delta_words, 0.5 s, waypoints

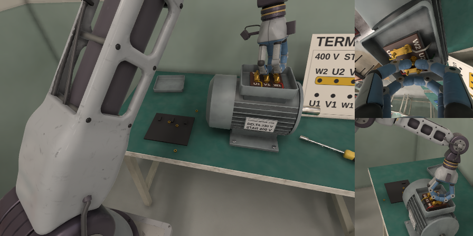R 268 303 501, 14 93 -34, 61 19 77, 5, tips 19 -11 132, 18 10 131, -18 5 129, -18 -5 129. Base. Camera 535, -5 68 73, 100 7 0

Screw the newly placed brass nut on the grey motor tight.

R left 2 down 1 near 3 cw 9 close 5t500514489i500481488m500485490r500515490 B500500500
